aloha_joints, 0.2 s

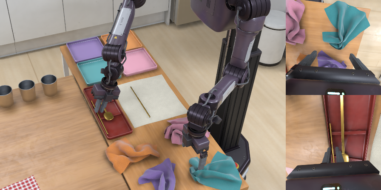R joints 68 0 -106 47 -49 -21 47, 599 1 32, 35 -1 -94, -94 2 -35, 14. L joints 2 1 34 102 1 -104 -35, 392 442 109, 0 0 -100, 0 100 0, 110. Torso joints 791. Base. Camera 1023 1300 1339, -33 -67 -67, -91 42 3
[0.027, 0.022, 0.591, 1.781, 0.015, -1.814, -0.606, 1.00, 1.183, -0.006, -1.858, 0.817, -0.864, -0.369, 0.823, 0.13, 0.791, 0.000, 0.000, 0.000]

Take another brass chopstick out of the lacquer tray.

[0.027, 0.022, 0.591, 1.781, 0.015, -1.814, -0.606, 1.00, 1.181, -0.008, -1.859, 0.809, -0.860, -0.365, 0.817, 0.13, 0.791, 0.000, 0.000, 0.000]
